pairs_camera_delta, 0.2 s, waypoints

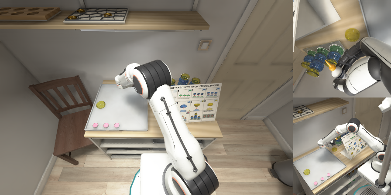R 81 -129 914, 86 -44 27, 1 53 85, 28, tips 22 38 177, 34 86 179, 9 89 178, -14 59 84, -31 58 76. Base. Head 0 50. Camera 828, 0 -64 -77

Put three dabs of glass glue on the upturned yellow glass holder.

position x=-38 y=+43 z=-18 rotation rx=-11.3 ry=+1.8 rz=-11.3 grip=-15 thumb thumb_x=+1 thumb_y=+7 thumb_z=-1 index index_x=-1 index_y=-6 index_z=-2 middle middle_x=+0 middle_y=-2 middle_z=-1 ring ring_x=+0 ring_y=+0 ring_z=+0 little little_x=+0 little_y=+0 little_z=+0 | base forward=+0 left=+0 turn_left=+0.0 | head pan=-0.3 tilt=+0.0
